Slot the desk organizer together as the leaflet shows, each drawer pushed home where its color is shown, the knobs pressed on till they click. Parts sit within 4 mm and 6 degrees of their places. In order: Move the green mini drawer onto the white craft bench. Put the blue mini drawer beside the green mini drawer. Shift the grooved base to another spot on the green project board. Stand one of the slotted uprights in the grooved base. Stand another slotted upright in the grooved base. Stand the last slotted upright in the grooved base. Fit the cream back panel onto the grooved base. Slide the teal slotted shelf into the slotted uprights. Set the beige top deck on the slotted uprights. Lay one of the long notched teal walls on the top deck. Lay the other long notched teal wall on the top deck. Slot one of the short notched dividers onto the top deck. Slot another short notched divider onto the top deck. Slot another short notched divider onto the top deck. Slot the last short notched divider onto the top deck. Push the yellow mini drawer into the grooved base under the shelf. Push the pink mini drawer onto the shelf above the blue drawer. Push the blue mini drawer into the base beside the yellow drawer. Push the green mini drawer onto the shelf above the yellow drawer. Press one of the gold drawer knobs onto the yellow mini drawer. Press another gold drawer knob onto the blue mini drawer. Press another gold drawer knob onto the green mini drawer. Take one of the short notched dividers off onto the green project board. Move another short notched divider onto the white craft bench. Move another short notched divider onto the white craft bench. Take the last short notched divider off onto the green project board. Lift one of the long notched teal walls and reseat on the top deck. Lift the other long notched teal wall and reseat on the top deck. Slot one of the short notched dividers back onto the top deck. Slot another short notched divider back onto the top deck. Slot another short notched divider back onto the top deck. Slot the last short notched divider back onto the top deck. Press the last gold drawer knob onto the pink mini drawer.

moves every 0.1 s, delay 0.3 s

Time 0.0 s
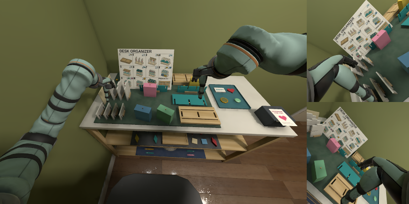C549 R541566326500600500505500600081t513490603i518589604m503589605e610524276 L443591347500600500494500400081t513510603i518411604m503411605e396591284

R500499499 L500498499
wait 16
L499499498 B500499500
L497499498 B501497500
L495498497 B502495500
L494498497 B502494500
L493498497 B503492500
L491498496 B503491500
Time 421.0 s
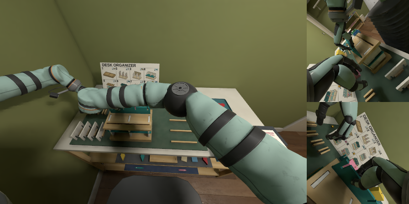C547 R454605337520598505506493600001t511531604i516544605m503544605e516548295 L418606345501600500400501506026t513480604i518442605m503442605e378543281

Rt500499500i500501500m500501500
Rt500499500i500501500m500501500
Rt500498499i500502499m500502499
Rt500498500i500503500m500503500
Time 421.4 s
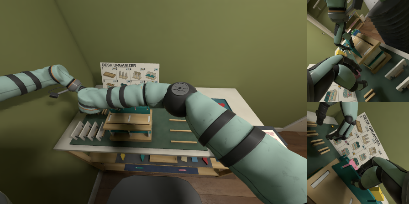C547 R453605337520598506506493600002t512530604i516544605m503545605e516548295 L418606345501600500400501506026t513480604i518442605m503442605e378543281

Rt501492500i500509500m500509500
Rt501491500i500511500m500511500
Rt501495500i501509500
hold
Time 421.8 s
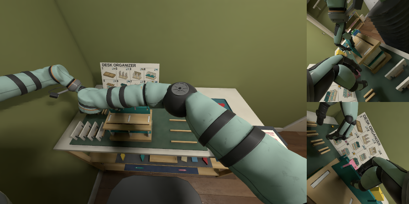C547 R453605337520598506506493600007t511528604i516547605m503547605e516548295 L418606345501600500400501506026t513480604i518442605m503442605e378543281

hold
hold
Rm501500500
hold
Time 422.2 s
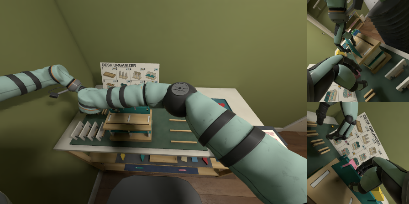C547 R453605337520598506506493600024t512521604i517557605m503557605e516548295 L418606345501600500400501506026t513480604i518442605m503442605e378543281

hold
R501496498
R501493499
R502489500500500501500e500491500
R504485500
R506480502500500502500
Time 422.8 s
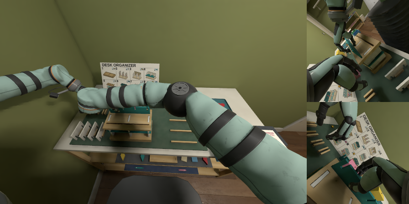C547 R453604337520598505506493600025t512521604i517558605m504558605e516548295 L418606345501600500400501506026t513480604i518442605m503442605e378543281

R509477507500500504500e512482505
R513479513499500507500e518481508
R517482519499500509500e524482509
R522487525499499510500e529487511
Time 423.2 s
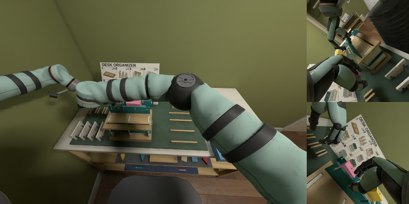C547 R454598337518598506506493600025t512521604i517558605m504558605e518542296 L418606345501600500400501506026t513480604i518442605m503442605e378543281

R525492529499499512500e533497513
R526498531499500513500
R526501532500500513500
R526507529500500513500
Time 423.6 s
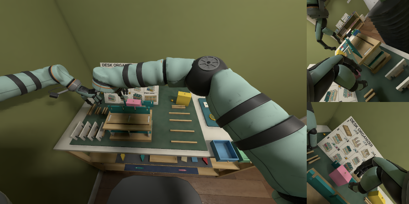C547 R462591348503600505506495600025t512521604i517558605m504558605e529534300 L418606345501600500400501506026t513480604i518442605m503442605e378543281

R525511527499500512500
R525517525499500512500
R525522523500500512500
R524526520500500511500
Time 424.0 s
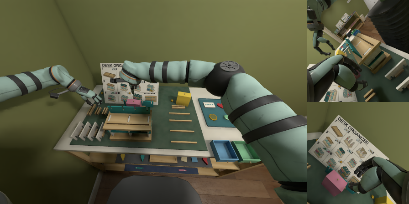C547 R473594361484599504506497600025t512521604i517558605m504558605e545540305 L418606345501600500400500506026t513480604i518442605m503442605e378544281

R522528518500500510500
R518528515500500508500
R513527511500500506500
R508525506500500504500e502526497
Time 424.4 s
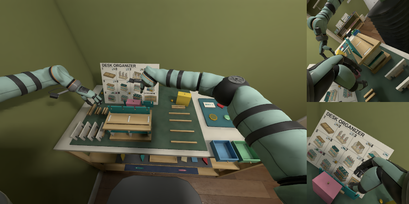C547 R482605371467595503507499600025t512521604i517558605m504558605e557552306 L418606345501600500400500506026t513480604i518442605m503442605e377544281

R504524503501500503500e498524497
R502524502
R500521502
R499519500500500500500
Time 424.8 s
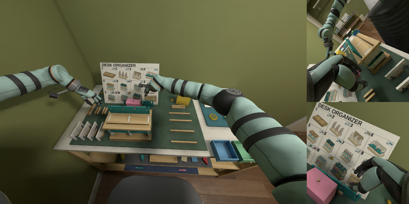C547 R487615376460592502506500600025t512521604i517558605m504558605e560563305 L418606345501600500400500506026t513480604i518442605m503442605e377543281

R499513499
R499509499
R501505499
R501502498
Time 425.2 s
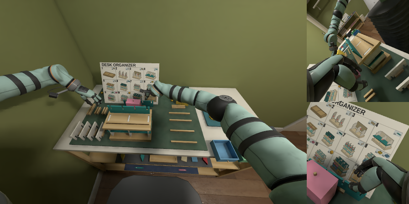C547 R486626377459591503506500600025t512521604i517558605m504558605e558569303 L418605345501600500400500506026t513480604i518442605m503442605e377543280

hold
hold
hold
hold
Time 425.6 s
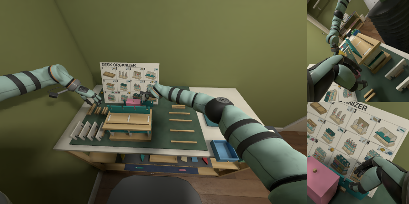C547 R486628377459591503506500600025t512521604i517558605m504558605e556571303 L418605345501600500400501506026t513480604i518442605m503442605e377543280

R500500499
R499502500
R499506500
R498510500
R498511500
R500510499
